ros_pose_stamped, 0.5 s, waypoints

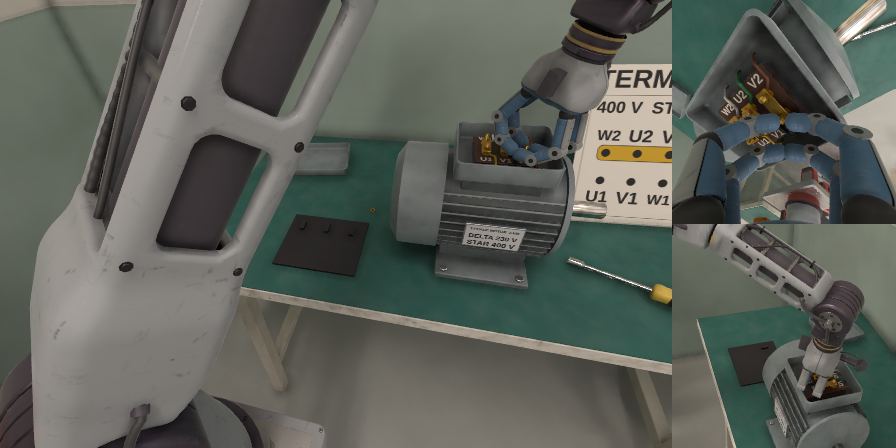R 790 -344 228, 2 24 -97, -64 -75 -19, 4, tips 18 -11 131, 18 9 130, -18 6 130, -18 -6 130. Base. Camera 275 -215 535, 70 23 -68, 25 -96 -7
pose: {position: {x: 0.7902, y: -0.3439, z: 0.2277}, orientation: {x: -0.934, y: 0.337, z: 0.033, w: 0.115}}
gripper: {position: 0.0045}
thumb: {thumb_x: 0.0181, thumb_y: -0.0111, thumb_z: 0.1310}
index: {index_x: 0.0184, index_y: 0.0094, index_z: 0.1302}
middle: {middle_x: -0.0184, middle_y: 0.0063, middle_z: 0.1298}
ring: {ring_x: -0.0184, ring_y: -0.0063, ring_z: 0.1297}
base: {forward: 0.0000, left: 0.0000, turn_left: 0.000}

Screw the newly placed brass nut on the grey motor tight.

pose: {position: {x: 0.7951, y: -0.3394, z: 0.2266}, orientation: {x: -0.867, y: 0.485, z: 0.012, w: 0.117}}
gripper: {position: 0.0005}
thumb: {thumb_x: 0.0182, thumb_y: -0.0063, thumb_z: 0.1282}
index: {index_x: 0.0164, index_y: 0.0044, index_z: 0.1292}
middle: {middle_x: -0.0184, middle_y: 0.0030, middle_z: 0.1281}
ring: {ring_x: -0.0184, ring_y: -0.0030, ring_z: 0.1280}
